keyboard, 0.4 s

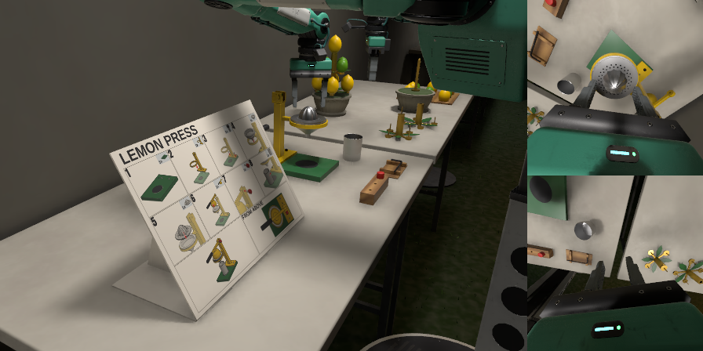R 343 252 1432, -1 100 0, 12 0 99, 40. L 129 296 1246, 0 100 0, -100 0 0, 68. Base. Camera 500, 0 39 92, 100 0 0

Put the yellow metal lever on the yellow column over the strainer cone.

L> a10 r4 w54 i1 e3 j1
